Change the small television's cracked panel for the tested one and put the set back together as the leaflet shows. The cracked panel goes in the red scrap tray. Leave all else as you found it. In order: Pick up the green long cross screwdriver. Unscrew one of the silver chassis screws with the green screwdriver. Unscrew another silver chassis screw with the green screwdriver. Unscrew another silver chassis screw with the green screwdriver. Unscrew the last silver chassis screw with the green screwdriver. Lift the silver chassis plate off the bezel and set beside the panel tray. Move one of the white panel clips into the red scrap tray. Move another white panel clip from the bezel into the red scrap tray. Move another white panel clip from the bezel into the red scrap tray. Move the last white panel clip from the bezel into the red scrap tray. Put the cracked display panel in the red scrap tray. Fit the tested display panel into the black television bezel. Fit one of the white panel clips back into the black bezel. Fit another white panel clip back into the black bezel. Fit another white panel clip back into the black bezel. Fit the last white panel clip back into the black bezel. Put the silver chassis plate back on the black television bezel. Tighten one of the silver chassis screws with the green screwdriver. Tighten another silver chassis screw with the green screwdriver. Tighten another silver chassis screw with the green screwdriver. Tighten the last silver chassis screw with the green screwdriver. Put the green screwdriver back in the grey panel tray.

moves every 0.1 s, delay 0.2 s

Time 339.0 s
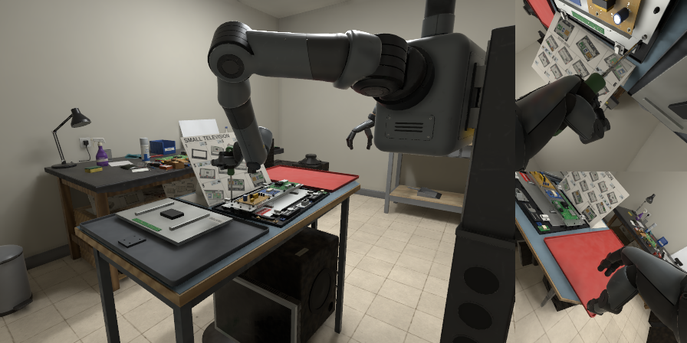C512 R625543594499600499403499522063t516507623i527586625m506586625r484586621e691465522 L456544495403521511482462409000t523465594i525458568m506459566r487462560e486468401

L503500507501519500500m500499494r500500498
L504499507501519499500
L504498507500519499500
L505499506500518499500m500502497r500502499
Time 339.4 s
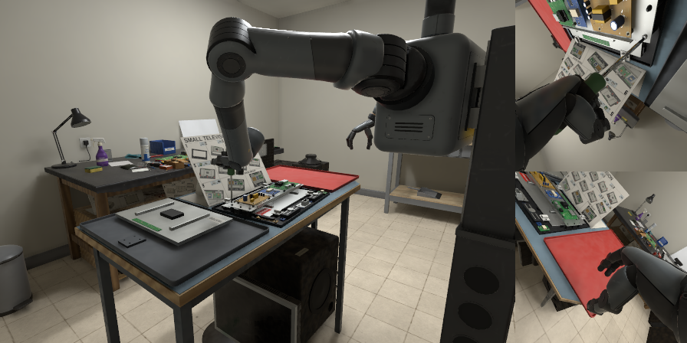C512 R625543594499600499403499523063t516507623i527586625m506586625r484586621e691465522 L458544499410521538457462418000t523465594i525458568m506459566r487461560e486469393

L506500505500517499500m500502496r500503498
L505499504500515499500m500502495r500504498e502516484
Re500502499 L501500502500511500500m500500494r500502498e501509492
L499500502500507500500m500499494r500500498e500494503
